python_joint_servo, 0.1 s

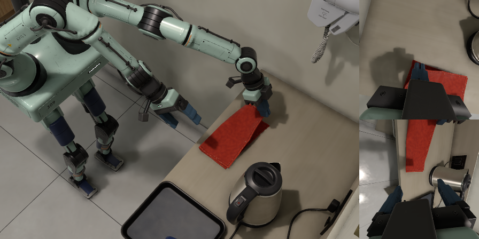R joints -49 51 -26 103 59 -11 -138, 505 87 896, 65 18 -74, 71 20 67, 94. L joints -5 73 -57 42 54 44 -33, 672 318 833, 47 2 -88, 5 -100 0, 2. Torso joints 339. Camera 932 -487 2010, -33 43 -84, 78 62 0
right.servo_j([-0.851, 0.884, -0.448, 1.805, 1.036, -0.184, -2.412])
right.gripper.move(0.094)
left.servo_j([-0.081, 1.275, -0.996, 0.735, 0.941, 0.773, -0.575])
left.gripper.move(0.002)
torso.move(0.339)

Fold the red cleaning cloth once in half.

left.servo_j([-0.087, 1.271, -1.001, 0.739, 0.942, 0.777, -0.573])
left.gripper.move(0.001)
